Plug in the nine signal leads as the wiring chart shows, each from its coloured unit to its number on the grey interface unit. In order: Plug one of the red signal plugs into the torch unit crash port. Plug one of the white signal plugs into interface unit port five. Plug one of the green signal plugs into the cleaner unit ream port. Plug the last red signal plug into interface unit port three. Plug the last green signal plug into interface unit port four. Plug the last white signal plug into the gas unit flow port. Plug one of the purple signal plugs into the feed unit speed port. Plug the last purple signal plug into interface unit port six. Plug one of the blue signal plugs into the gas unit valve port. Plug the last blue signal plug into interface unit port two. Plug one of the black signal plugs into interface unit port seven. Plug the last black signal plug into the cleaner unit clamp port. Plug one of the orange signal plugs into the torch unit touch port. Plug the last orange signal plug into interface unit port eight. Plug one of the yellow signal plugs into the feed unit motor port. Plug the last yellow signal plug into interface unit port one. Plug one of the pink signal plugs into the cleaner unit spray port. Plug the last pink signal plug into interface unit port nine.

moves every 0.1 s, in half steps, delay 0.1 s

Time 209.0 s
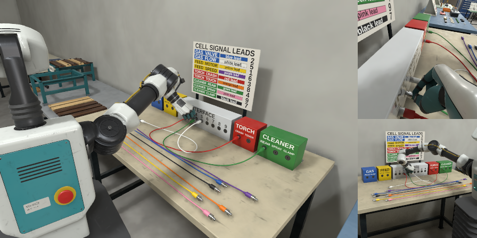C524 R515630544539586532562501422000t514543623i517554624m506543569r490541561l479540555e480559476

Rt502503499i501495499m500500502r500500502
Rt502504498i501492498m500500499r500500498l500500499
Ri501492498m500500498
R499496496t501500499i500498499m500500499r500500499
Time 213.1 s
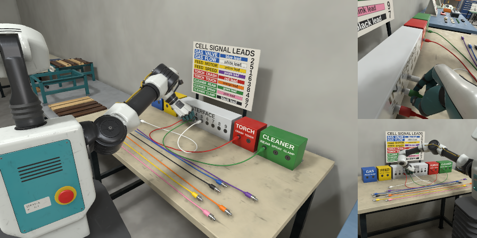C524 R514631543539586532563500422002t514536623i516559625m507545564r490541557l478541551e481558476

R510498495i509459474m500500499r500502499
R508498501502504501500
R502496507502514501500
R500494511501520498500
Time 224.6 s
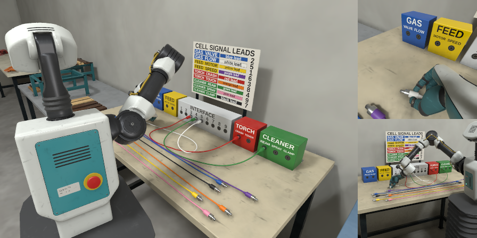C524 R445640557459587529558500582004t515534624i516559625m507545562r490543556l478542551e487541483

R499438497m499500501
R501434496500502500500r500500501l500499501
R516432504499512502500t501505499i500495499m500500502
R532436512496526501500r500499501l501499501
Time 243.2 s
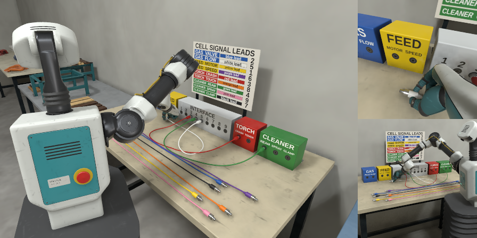C524 R478638566468587539577500564003t516533624i516559625m506544564r490541557l478541552e501544478

R502450471500540500500
R507458469500552500500t502511497i502490497r500501499
R508472471500552500500t502514496i502488496
R509484480500538500500t502516495i503485495
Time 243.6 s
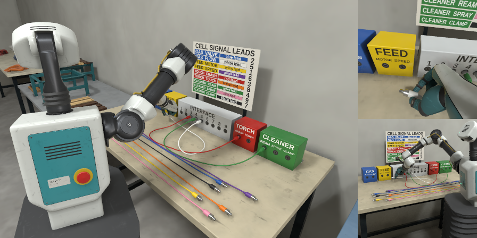C524 R480630561481586547593500537004t516534624i516559625m506545563r490542556l478541551e495537478

R506492489500520500500t502518494i503483493
R501496496t502515495i502485494
Rt501509498i500491497
Rt501510497
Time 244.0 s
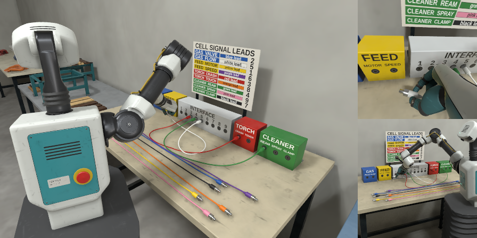C524 R481630560485586548596501529003t516534624i516558625m506545563r490543556l478541551e492536479

hold
B502501500
B508503502
B516505503
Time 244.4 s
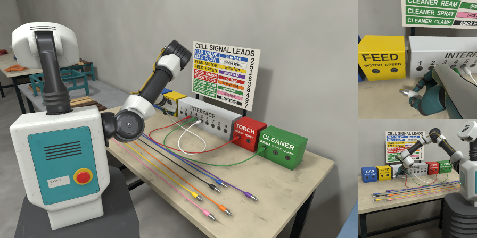C524 R480630561485586548596501529004t516534624i516559625m506545563r490543556l478541551e491536480

B525508505
B532510506
B538513508
B542514509
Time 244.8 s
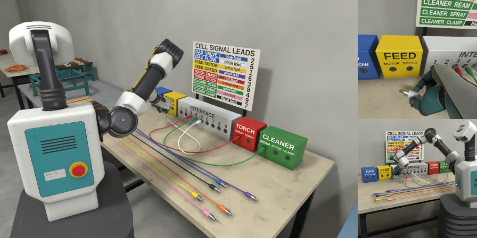C524 R468630572484586548595501531004t516534624i516559625m506545563r490543556l478541551e481536491

B545515509
B547516509
B547516510
B546516510
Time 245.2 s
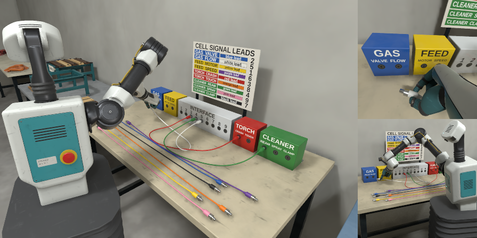C524 R449630589483586547594501533004t516534624i516559625m506545563r490543556l478541551e464536508

B544515509
B540513508
B535511507
B528509506
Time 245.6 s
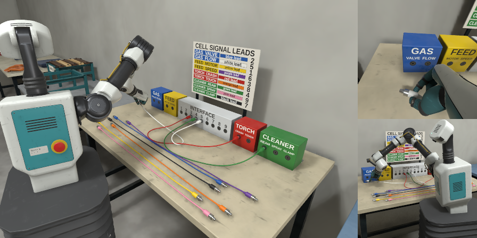C524 R432630603482587547593500536004t516534624i516559625m506545563r490543556l478541551e450536522

B521507504
B512504502
hold
hold
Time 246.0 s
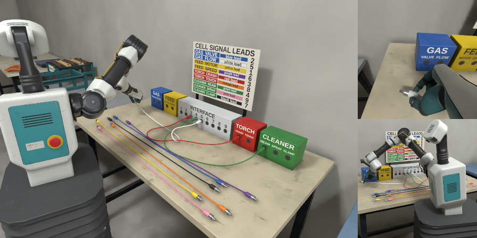C524 R426630608481586547593500536004t516534624i516559625m506545563r490543556l478541551e445536527

Rt502510497
hold
hold
hold
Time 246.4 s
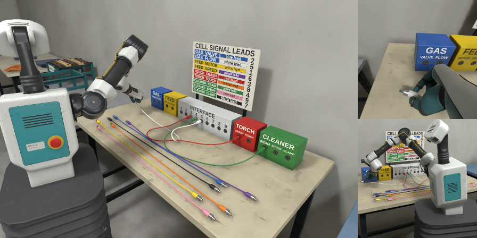C524 R426630607481586547593501536004t516534624i516559625m506545563r490543556l478541551e444536527

hold
R513490488500520500500
R525488479500542500500
R530484475500558500500
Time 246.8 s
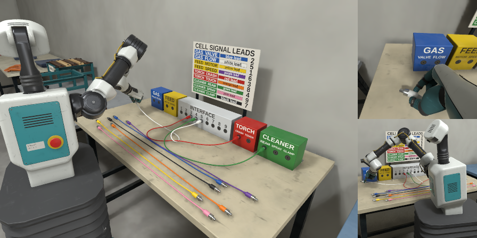C524 R429629606488586549597501523004t516534624i516559625m506545563r490543556l478541551e442535527

R530484475500562500500t502512496i502488496
R532484476500564500500t502514496i502486495
R532484476500566500500t502516495i503484494
R532484476500566500500t502518494i503482493
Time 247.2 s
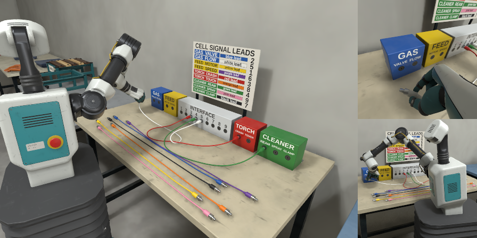C524 R437627601510586550598501479003t517534624i516559625m506545563r490543556l478541551e436535530

R532484476498564499500t503520492i504480491
R532484476498564499500t503521492i504479491
R533488478500562500500
R538506490501552498500t502514495i499485494
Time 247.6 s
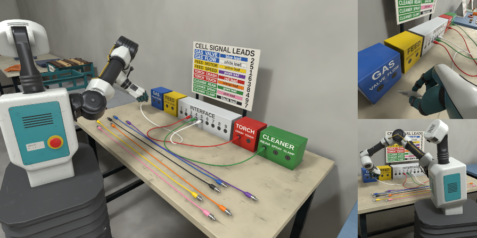C524 R444624596530587540579501438002t516535624i523558625m506545563r490543556l478541551e433539534

R541526504500538500500t503508498i494490496l500501500
R537530516500520500500t505508498
R531522520i499491497
R517508512t504511497i501492497
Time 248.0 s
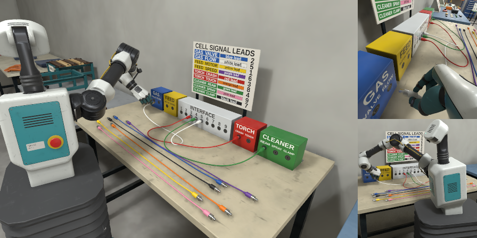C524 R452630599537587533566500425004t517533625i516558625m506545563r490543556l478542551e433547538

R506500502
hold
Rt500509497i501491497
hold
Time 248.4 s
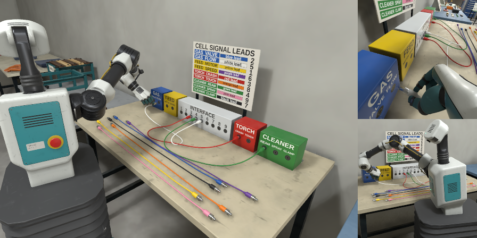C524 R453631599537587534567501425003t519534624i516559625m506545563r490543556l478542551e433548538

hold
hold
hold
R506496502500490500500
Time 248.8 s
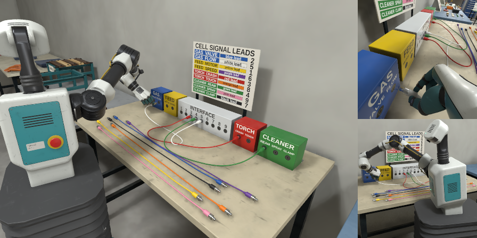C524 R453631599537586534567501425003t518534624i516559625m506545563r490543556l478542551e433548538

R508496507501482498500
R507496505500484500500
hold
hold
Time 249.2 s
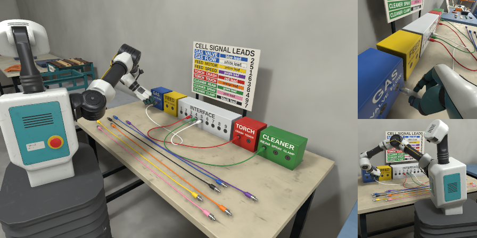C524 R454631601534587537573500432003t518534624i516559625m506545563r490543556l478542551e435547537

Rt499508498i501490497
hold
hold
R503496499501504498500
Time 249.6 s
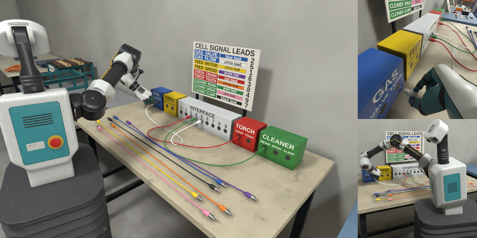C524 R454631601534587537573500432003t517534624i516558625m506545563r490543556l478542551e435547537

R504496499
R504496501500504500500
hold
R502494501
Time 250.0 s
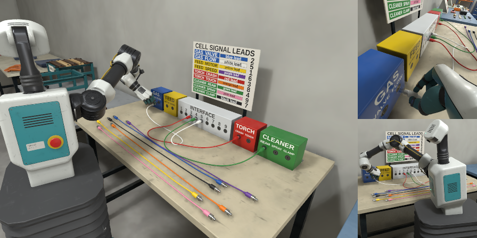C524 R455631602535586536571500430003t517534624i516558625m506545563r490543556l478542551e435548538

R504494501
R506496502
R504496499
R502496501
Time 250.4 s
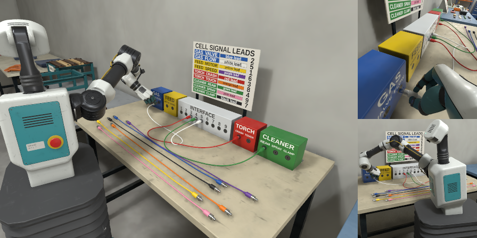C524 R456631602535587536571500430003t516534624i516558625m506545563r490543556l478542551e435548538

R502494501
hold
Rt502512496i502488496
Rt502514495i502486495
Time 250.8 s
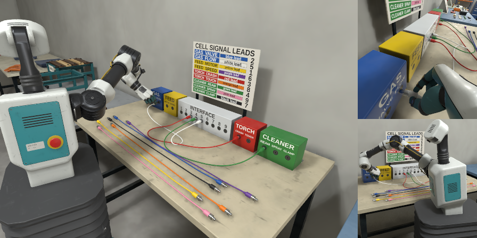C524 R456630603535587536571500430003t516534624i516558625m506545563r490543556l478542551e435548538

Rt503516495i503484494
Rt503517494i504482493
R496498494t503520492i504479491
R488498487i503478490
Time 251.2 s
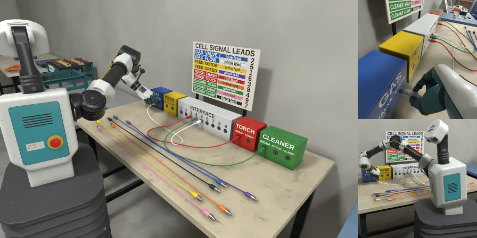C524 R456630602535587536571500430001t516536624i519558626m506545563r490543556l478542551e435548538

R486496486t503520492i501477490
Rt503513495i498483493
Rt504508498i499489496
R499496496i502491497
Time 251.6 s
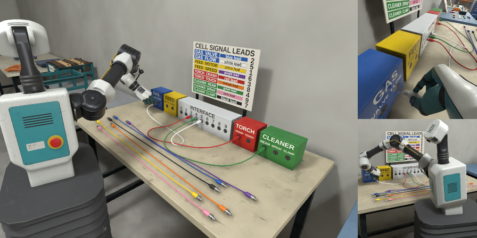C524 R454631601535586536571500430002t516534624i516557625m506545563r490543556l478542551e435547538

Ri501491497
Rt498506498i500496499
R499496497t498508497i501493498
Rt497500501i500502502m500499512r500498510l501497509
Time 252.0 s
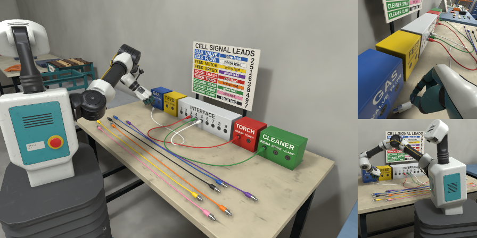C524 R454631601535586536571500430000t517540623i517552624m506545563r490543556l478542551e435547538

Ri500501502
Ri500500501
Rt499503501i500497500r500500503
hold
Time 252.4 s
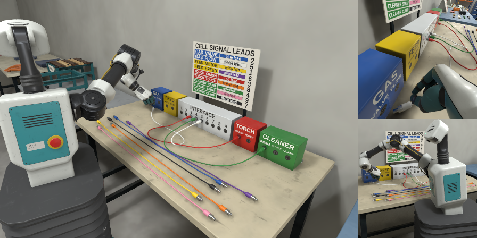C524 R454631601535586536571500430000t515539624i517553626m506544574r490541565l479539560e435547538

Rt500501500
Rt501511496i502488496m500500498r500500499l500500499
Rt502519492i504479492m500500497r500500497l500500497
Rt503524490i505476489m500500497l501500497
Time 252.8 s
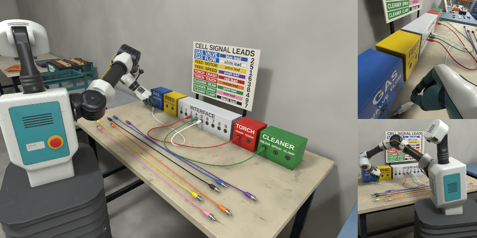C524 R454631601535586536571500430000t515541624i517551625m506544573r490541565l479539559e435547538

Rt502519493i503481492m500500497r500500497
Rt501502500i500501501m500500497r500500497l500501498
Rt501504499i500501500m500500499r499500500l500500499
Rt501510497i500494498m500500501r500500502l500500501
